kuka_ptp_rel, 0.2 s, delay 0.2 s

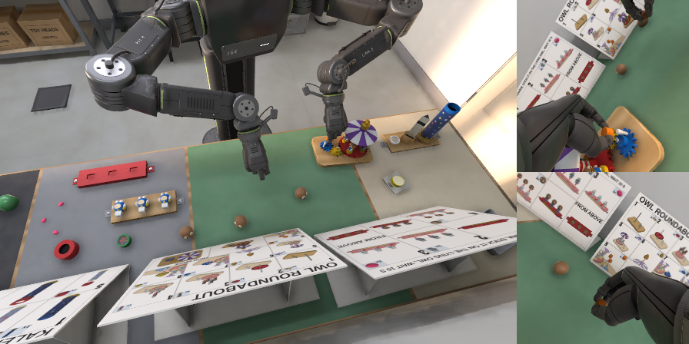R joints 98 44 -110 119 -131 69 -79, 515 -120 90, 2 13 -99, 98 -19 0, 6, tips 14 30 104, 20 47 105, 4 50 104, -8 36 47, -18 35 42. L joints 93 49 -105 127 44 -69 65, 478 136 81, 7 17 -98, -94 35 0, 3, tips 12 -28 103, 13 -50 105, 6 -38 53, -9 -36 47, -18 -35 43. Torso joints 637. Base. Camera 841 -294 726, -45 22 -87, 40 92 3

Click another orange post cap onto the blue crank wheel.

R: PTP_REL {A1 -0.49, A2 -1.63, A3 0.28, A4 -0.95, A5 -0.05, A6 -0.30, A7 -0.34}
R: GRIP(0.0)
R: SET_thumb({thumb_x -2.8, thumb_y 0.7, thumb_z -0.9})
R: SET_index({index_x 0.2, index_y -1.2, index_z -0.6})
L: PTP_REL {A1 -0.21, A2 0.15, A3 -0.03, A4 -0.05, A5 -0.22, A6 0.15, A7 -0.08}
L: GRIP(0.0)
